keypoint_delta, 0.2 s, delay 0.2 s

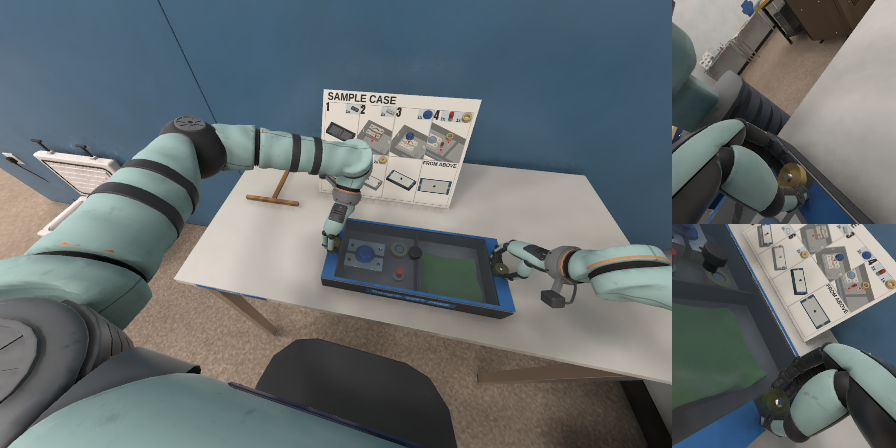R 364 478 220, 0 100 0, -24 0 97, 22, tips 12 21 104, 19 55 105, 3 57 105. L -17 479 300, 0 100 -1, 38 0 92, 22, tips 13 -22 104, 17 -56 105, 3 -57 105. Base. Head 14 49. Camera 1400, -2 80 59, 100 2 0

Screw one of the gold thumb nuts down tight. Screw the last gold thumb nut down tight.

R499500499490500516514499488t504518495i499486495m501493498 L500499501502500481499500518t502481495i499512496m500507498 B500500500
